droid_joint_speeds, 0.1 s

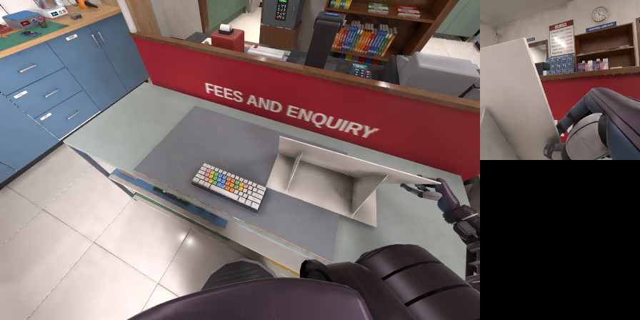R joints -28 47 48 52 144 -66 -58, 287 -584 179, 71 50 -50, 71 -50 50, 2, tips 13 28 105, 14 48 106, 6 37 62, -8 33 55, -18 33 50. Torso joints 715. Base. Head -11 54. Camera 121 -17 676, 57 -11 -81, -19 -98 0

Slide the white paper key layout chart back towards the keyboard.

[0.00, 0.00, 0.00, 0.00, 0.00, 0.00, 0.00, 1.00, 0.000, 0.018, 0.000, 0.002, -0.010, -0.004, 0.000, 0.000, 0.000, 0.000, 0.000, 0.000, 0.000, 0.000, 0.000, 0.000, 0.000, 0.000, 0.00, 0.00, 0.00]
